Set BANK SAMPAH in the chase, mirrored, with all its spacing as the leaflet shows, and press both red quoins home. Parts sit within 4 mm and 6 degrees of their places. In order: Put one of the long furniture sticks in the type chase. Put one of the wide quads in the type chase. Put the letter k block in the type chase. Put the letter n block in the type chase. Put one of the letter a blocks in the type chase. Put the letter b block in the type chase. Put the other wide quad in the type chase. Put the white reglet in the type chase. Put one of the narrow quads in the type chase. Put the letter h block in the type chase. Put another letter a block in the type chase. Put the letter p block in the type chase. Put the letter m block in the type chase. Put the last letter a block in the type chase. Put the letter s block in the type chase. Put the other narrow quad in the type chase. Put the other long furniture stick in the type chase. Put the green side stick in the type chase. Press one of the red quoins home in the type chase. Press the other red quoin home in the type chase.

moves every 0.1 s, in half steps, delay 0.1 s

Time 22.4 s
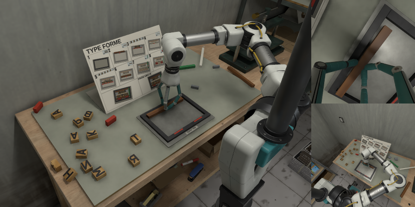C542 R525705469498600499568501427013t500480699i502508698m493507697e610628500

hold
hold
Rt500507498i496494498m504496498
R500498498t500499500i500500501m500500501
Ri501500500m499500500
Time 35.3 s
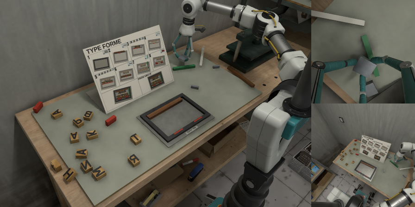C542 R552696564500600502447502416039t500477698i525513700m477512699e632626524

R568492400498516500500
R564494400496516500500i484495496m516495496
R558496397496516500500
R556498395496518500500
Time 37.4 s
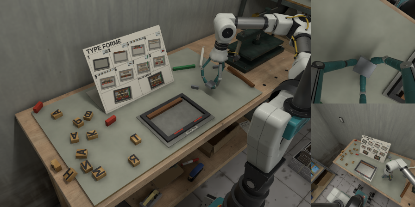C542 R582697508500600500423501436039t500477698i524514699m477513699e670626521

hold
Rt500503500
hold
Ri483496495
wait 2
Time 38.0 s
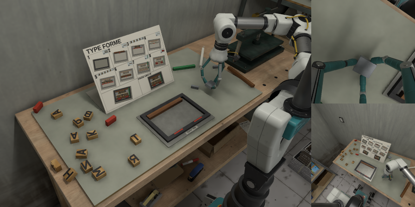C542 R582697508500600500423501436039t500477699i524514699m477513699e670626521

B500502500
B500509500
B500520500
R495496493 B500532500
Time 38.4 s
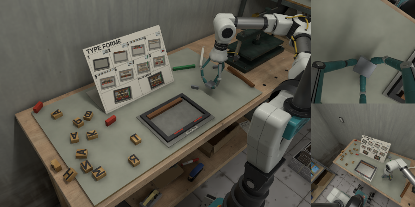C542 R581698508500600500423500436039t500477699i524514699m477513699e669626520

B500543500
B500552499
B500559499
B500564500
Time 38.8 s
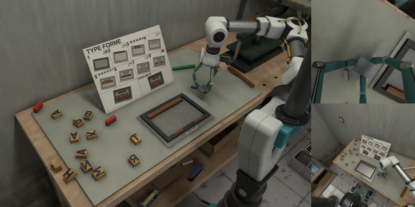C542 R568697497500600500423500436039t500477699i524514699m477513699e655625510

B500567500
B500569499
B500569499
Rm517497495 B500567500
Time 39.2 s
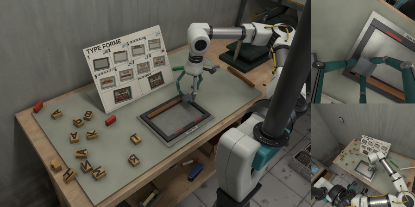C542 R547697478501600501423501436039t500477699i524514699m477513699e635626491

B500563500
B500558500
Rm517497496 B500551500
B500542500
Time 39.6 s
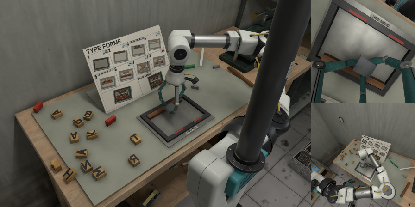C542 R527697460501600501423501436039t500477699i524514699m477513699e616626473

B500532500
Rt499502499 B500521500
B500510500
hold
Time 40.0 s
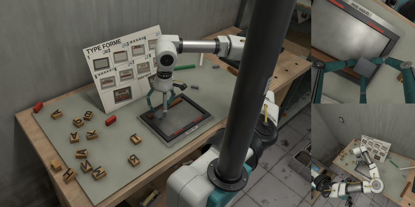C542 R516697451501600501423501436039t500477699i524514699m477513699e606626464

hold
hold
hold
hold
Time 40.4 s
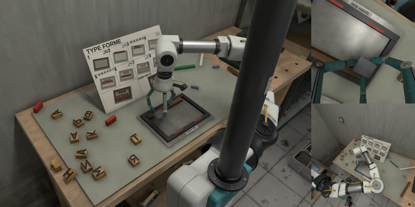C542 R517698452500600500423500436039t500477698i524514699m477513699e606626463

R495502491 B500500500
R495508493
R493518493502502500500
R492524495
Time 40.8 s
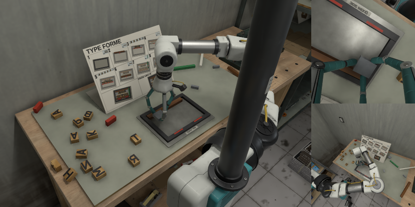C542 R516698451500600500423501436039t500477698i524514699m477513699e605626464

R493530493
R496530496
R497528494
R498524496
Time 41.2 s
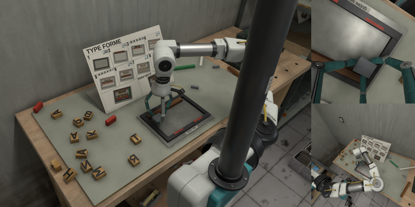C542 R515703450500600501422501437039t500477698i524514699m477513699e603628464

R495516493
R495510493
R495504491
R497500494
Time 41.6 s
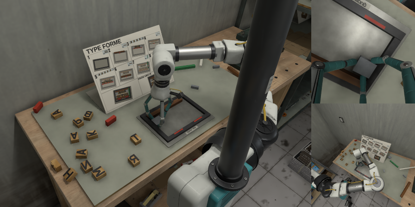C542 R515707450500600501422501437039t500477698i524513699m477513699e602629465

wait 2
Rt500502500i492498498m509499498
Rt500501500i499500500m500500501
Rt500499500i501501500m499501500
Rt500499500m499502500
Rt500498500i501502500m499502500
Rt500498500i502502500m498502500
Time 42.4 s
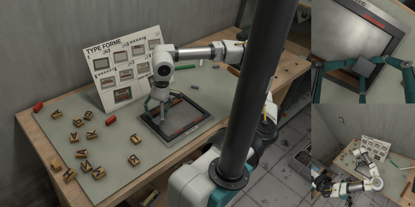C542 R514707450500600501422501437043t500474699i526513699m475513699e602629465

Rt500492500i505504500m494504500
Rm493505500
Ri502502500m493505500
Ri501503501m493505501
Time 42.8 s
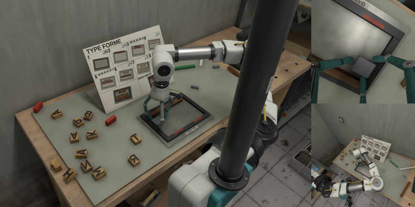C542 R514707450500600501422501437053t500466699i530516699m473516699e602629465

Rt500499501m492505501
Ri501503501m491505501
hold
Ri501503501m490505502
hold
Ri502504501m489505502
R496496498i502504500
R496480498500502500500m489505502
R492460497m488505502
R475434492500498500500
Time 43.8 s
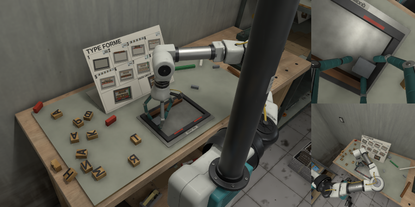C542 R515707450501600501422501437057t500465700i531517700m471518699e602629465

R455422484500494500500t500499500i501500500m489504501
R430430471500488500500i500498500m494502500e433462508
R413448460500484500500m505498499
R400462452500480500500m508496499
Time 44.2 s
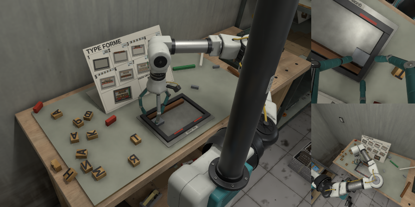C542 R509696448500600501424501435067t500464700i532519700m460522701e596625465

R396472450500478500500t500501499i498499499m502500498
R394474452500478500500t500499500i500500499m503499500
R394472452500480502500t500499500m502499500e394478492
R394470450500480502500i501501500
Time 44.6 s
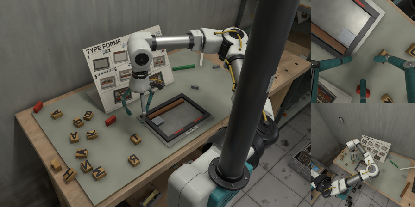C542 R492690440501600501432501426062t500464699i531518699m465520699e577620466

R394470450500480502500t500499500i501501501
R394472450502478502500
R394474452502480502500i501500500
R404474455502482502500
